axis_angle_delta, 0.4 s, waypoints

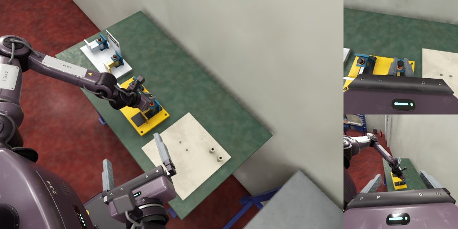R 319 -19 1462, 31 88 -36, 93 -20 30, 110. L 550 288 1030, 68 9 -72, 12 -99 0, 17. Camera 289 -165 1929, 28 33 -90, 81 -59 4

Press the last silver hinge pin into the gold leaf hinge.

right position: 0.0 0.0 0.0
left position: 0.0 -0.1 -2.5; gripper: 0.0
